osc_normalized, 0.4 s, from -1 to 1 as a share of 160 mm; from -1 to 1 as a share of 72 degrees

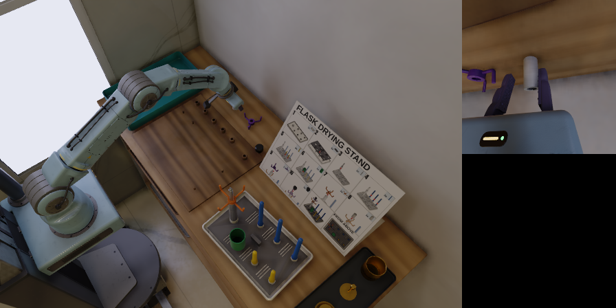R 790 53 32, 38 0 -93, 1 100 0, 42. Base. Camera 246 -743 1145, 29 45 -84, 80 -60 -5

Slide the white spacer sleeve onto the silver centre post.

[0.000, -0.001, -0.002, 0.007, 0.001, 0.001, 0.95, 0.000, 0.000, 0.000]
